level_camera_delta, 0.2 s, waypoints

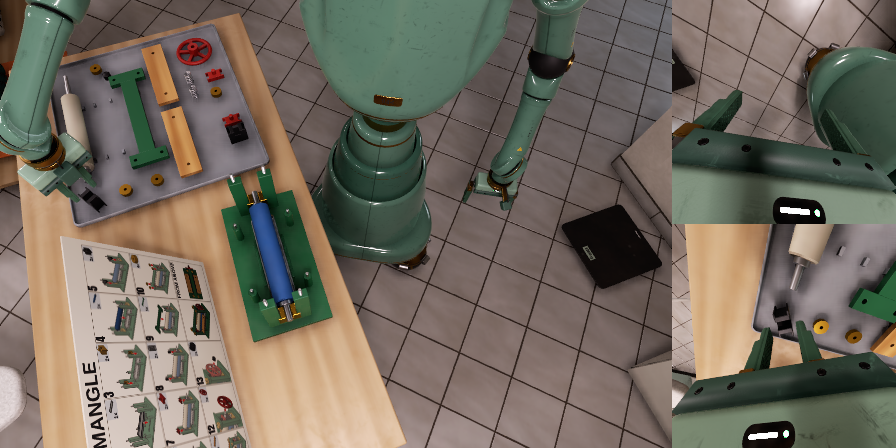R -520 832 460, 0 100 0, 60 0 80, 33. L 464 1244 649, 0 100 -1, -99 0 17, 110. Base. Camera 1765, 1 91 42, 100 -1 0

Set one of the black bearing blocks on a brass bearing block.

R500518500499500499500 B500500500
